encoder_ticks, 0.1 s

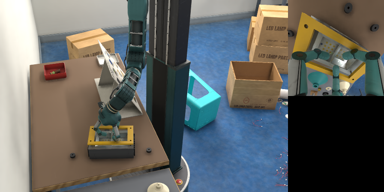R joints -40 3 91 -39 -86 -101, 376 159 90, 0 0 -100, -78 62 0, 38, tips 0 -27 136, 23 13 136, -24 14 136. Torso joints 844. Base. Camera 988 1107 1117, -53 -62 -58, -76 65 0
1591,2083,3079,1603,1071,897,38,0,-27,136,23,13,136,-24,14,136,844,0,0,2048

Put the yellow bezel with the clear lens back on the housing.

1591,2083,3068,1602,1079,904,23,0,-13,127,6,2,125,-7,2,125,844,0,0,2048
